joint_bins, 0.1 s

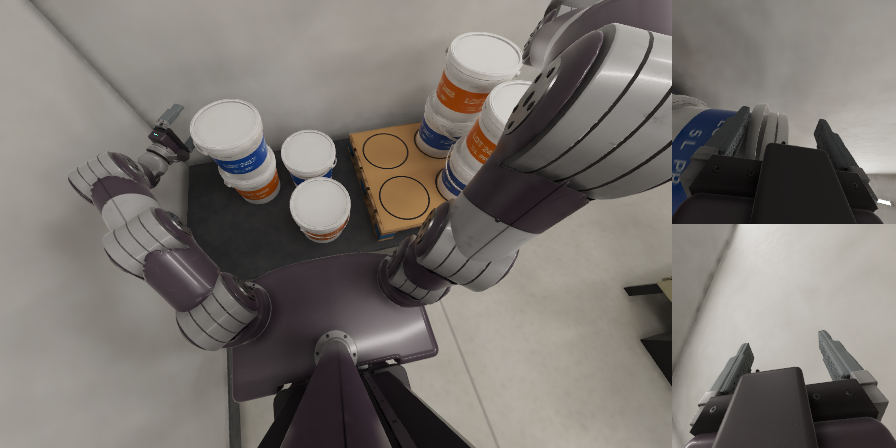R joints 41 -1 4 109 0 -59 86, 426 -500 851, 61 -51 61, 42 -45 -79, 94. L joints 32 62 16 62 -69 -73 128, 679 345 363, 86 -51 1, 0 2 100, 94. Torso joints 547. Base. Camera 0 -11 899, 39 -8 -92, -19 -98 0

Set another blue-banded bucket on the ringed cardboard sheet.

128 128 128 128 128 128 128 255 127 127 126 126 124 130 125 255 128 128 128 128
